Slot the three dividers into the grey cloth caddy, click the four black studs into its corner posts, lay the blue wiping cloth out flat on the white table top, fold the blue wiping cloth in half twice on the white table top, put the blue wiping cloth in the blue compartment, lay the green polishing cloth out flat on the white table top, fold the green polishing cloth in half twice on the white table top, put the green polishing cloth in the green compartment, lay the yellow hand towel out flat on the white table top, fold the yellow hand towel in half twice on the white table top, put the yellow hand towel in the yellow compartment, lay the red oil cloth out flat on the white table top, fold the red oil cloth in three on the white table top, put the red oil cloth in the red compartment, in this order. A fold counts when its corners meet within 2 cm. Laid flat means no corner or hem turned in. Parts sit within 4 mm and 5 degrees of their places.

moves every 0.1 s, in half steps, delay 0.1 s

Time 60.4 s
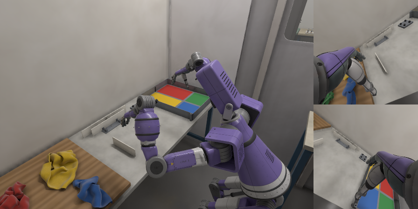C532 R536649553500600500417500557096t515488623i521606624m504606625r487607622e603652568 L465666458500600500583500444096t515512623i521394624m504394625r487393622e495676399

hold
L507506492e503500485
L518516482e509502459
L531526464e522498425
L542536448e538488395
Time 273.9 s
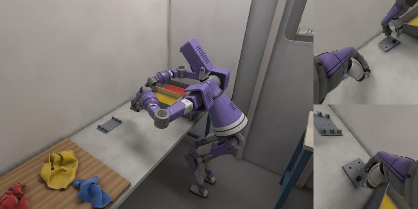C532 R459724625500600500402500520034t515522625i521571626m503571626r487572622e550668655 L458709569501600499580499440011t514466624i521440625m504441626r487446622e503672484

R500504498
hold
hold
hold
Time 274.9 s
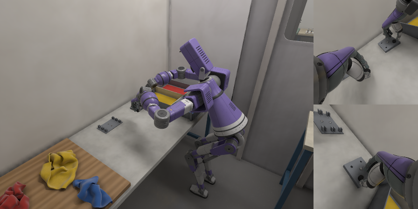C532 R459727625500600500402500520032t515524625i521570626m504571626r487571622e550669655 L458709568501600499580499440011t514466624i521440625m504441626r487446622e503672484

R500518498
R500516500
R500514502
R500512502
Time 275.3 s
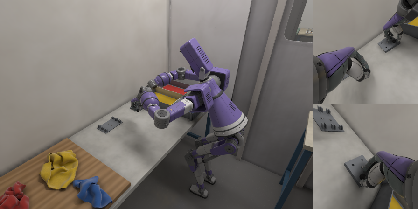C532 R459731625500600500402500520030t515524625i521569626m504570626r487570622e550671655 L458709568501600499580499440011t514466624i521440625m504441626r487446622e503672484

R498510500
hold
R500502500
hold
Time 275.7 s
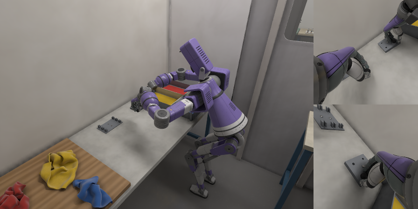C532 R459733625500600500402500520030t515524625i521569626m504570626r487570622e550672654 L458709569501600499580499440011t514466624i521440625m504441626r487446622e503672484

hold
R502500500
hold
R502500500
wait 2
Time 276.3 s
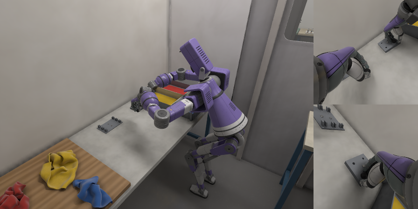C532 R460733625500600500402500520030t515524625i521569626m504570626r487570622e550672655 L458709569501600499580499440011t514466624i521440625m504441626r487446622e503672484

hold
Rt500505500i500493500m500494500r500495500
hold
Rt500505500i500493500m500494500r500495500
Rt500505500i500493500m500494500r500495500
Rt500505500i500498500m500494500r500495500
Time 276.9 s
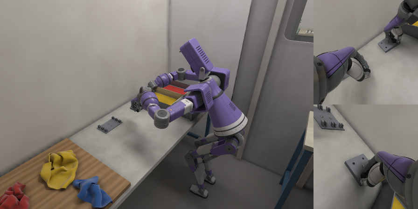C532 R460733625500600500402500520020t515529625i521563626m504564626r487565622e550672655 L458709569501600499580499440011t514466624i521440625m504441626r487446622e503672484

Rt500505500i500499499m500494500r500495500
Rt500500499m500494500r500495500
Rt501506498i500491498m500498499r500492500
Rt502517494i500486496m500496497
